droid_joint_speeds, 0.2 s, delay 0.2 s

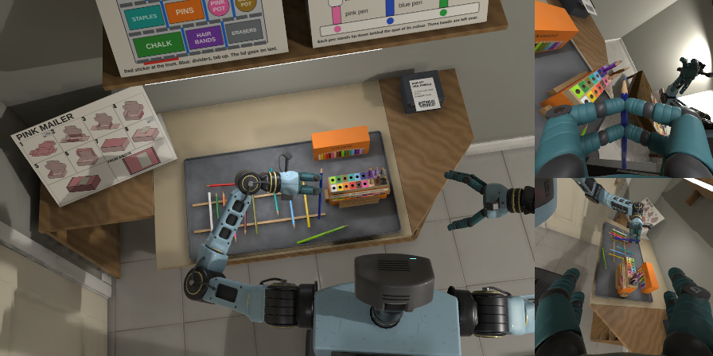R joints 10 62 21 129 -54 80 -156, 356 -180 318, 15 88 -45, 87 10 49, 112, tips 19 -66 131, 19 66 131, -19 66 131, -19 -66 131. L joints 15 57 -11 113 -57 66 -89, 441 148 202, 12 -94 -31, -43 -33 84, 0, tips 19 7 108, 19 -7 108, -19 -6 108, -19 7 108. Torso joints 605. Base. Camera -169 115 1729, 38 12 -92, 6 -99 -10

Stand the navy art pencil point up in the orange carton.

[0.00, 0.00, 0.00, 0.00, 0.00, 0.00, 0.00, 0.00, 0.000, 0.000, 0.000, 0.000, 0.000, 0.000, 0.000, 0.000, 0.000, 0.000, 0.000, 0.000, 0.29, -0.65, -0.18, -0.24, -0.30, -0.12, -1.18, 1.00, 0.000, 0.000, 0.000, 0.000, 0.000, 0.000, 0.000, 0.000, 0.000, 0.000, 0.000, 0.000, 0.000, 0.000, 0.000, 0.00]
